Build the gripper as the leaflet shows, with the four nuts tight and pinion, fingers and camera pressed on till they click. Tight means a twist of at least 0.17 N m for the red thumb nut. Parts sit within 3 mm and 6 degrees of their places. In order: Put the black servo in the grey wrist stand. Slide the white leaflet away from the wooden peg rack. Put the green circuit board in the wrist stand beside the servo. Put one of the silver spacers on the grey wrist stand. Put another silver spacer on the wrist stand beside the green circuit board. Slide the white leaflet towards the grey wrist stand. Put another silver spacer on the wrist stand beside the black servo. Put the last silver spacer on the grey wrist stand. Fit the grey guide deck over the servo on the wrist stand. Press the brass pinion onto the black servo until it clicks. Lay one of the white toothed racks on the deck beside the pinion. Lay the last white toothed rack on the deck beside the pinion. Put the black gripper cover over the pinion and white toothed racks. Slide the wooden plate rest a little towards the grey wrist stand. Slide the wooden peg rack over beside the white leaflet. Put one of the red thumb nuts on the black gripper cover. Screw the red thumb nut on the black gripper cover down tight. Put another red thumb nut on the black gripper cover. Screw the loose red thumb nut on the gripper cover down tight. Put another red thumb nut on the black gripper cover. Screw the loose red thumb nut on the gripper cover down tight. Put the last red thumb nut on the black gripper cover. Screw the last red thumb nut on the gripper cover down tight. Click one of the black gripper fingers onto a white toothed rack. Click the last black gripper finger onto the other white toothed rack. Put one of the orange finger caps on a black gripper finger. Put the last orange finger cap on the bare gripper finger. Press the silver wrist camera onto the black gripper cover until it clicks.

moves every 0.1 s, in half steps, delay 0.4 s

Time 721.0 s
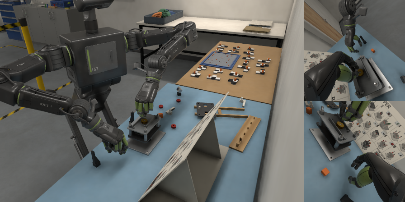C530 R457655415501600500600499494031t515524625i524570625m506569625r490540566l479539559e362582416 L486634449501600498547501589003t515462624i523444625m506444626r490460566l478461559e537569533

Lt499512502i500485503m499506494
Lt499530503i498468503m499516475
Lt500542500i496458499m499514459
Lt501539497i493465496m501506458
Li494480495m501499475
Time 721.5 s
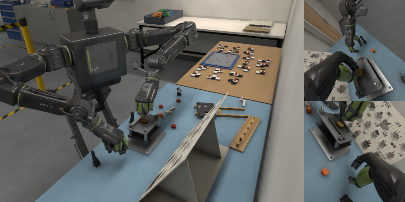C530 R458655415501600500600499494031t515524625i524570625m506569625r490540566l479539559e362582416 L486634449501600498547501589006t515464625i524440626m506446624r490460566l478461559e537569532

Li495492497m501498491
Lt500504499m500498497
hold
hold
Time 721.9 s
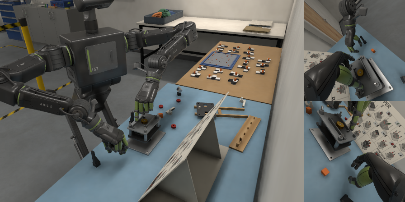C530 R458656415501600500600499494031t515524625i524570625m506569625r490540566l479539559e362582416 L486634449501600498547501589065t515508624i517397625m506458578r490460566l478461559e537569532

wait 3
L508494515t500493502i500510502
L518488531500502500500t500487502i500518502
L530484551500504500500t500487501
L540486567500508500500t500490500i500512500e523502574
